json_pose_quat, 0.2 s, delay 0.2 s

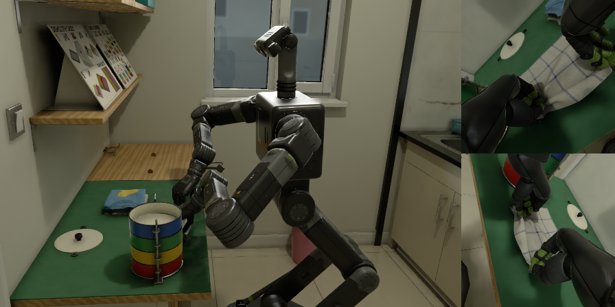R 339 -66 36, 0 0 -100, 73 68 0, 0, tips 15 39 123, 19 51 125, 5 46 125, -12 47 122, -28 49 109. L 357 71 17, -1 0 -100, -99 14 1, 0, tips 18 -51 120, 21 -62 125, 4 -47 123, -13 -51 122, -27 -53 109. Base. Camera 371 1274 700, -13 -94 -31, -99 13 3
{"right": {"position": [0.339, -0.066, 0.036], "rotation": [0.001, 0.400, 0.916, -0.002], "gripper": 0.000, "thumb": [0.015, 0.039, 0.123], "index": [0.019, 0.051, 0.125], "middle": [0.005, 0.046, 0.125], "ring": [-0.012, 0.047, 0.122], "little": [-0.028, 0.049, 0.109]}, "left": {"position": [0.357, 0.071, 0.017], "rotation": [0.005, 0.657, -0.754, -0.002], "gripper": 0.000, "thumb": [0.018, -0.051, 0.120], "index": [0.021, -0.062, 0.125], "middle": [0.004, -0.047, 0.123], "ring": [-0.013, -0.051, 0.122], "little": [-0.027, -0.053, 0.109]}, "base": [0.000, 0.000, 0.000]}

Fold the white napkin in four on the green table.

{"right": {"thumb": [0.018, 0.061, 0.114], "index": [0.020, 0.039, 0.119], "middle": [0.005, 0.040, 0.121]}, "left": {"gripper": 0.038, "thumb": [0.015, -0.017, 0.124], "index": [0.021, -0.075, 0.126], "middle": [0.004, -0.074, 0.125], "ring": [-0.012, -0.071, 0.122], "little": [-0.028, -0.074, 0.110]}}
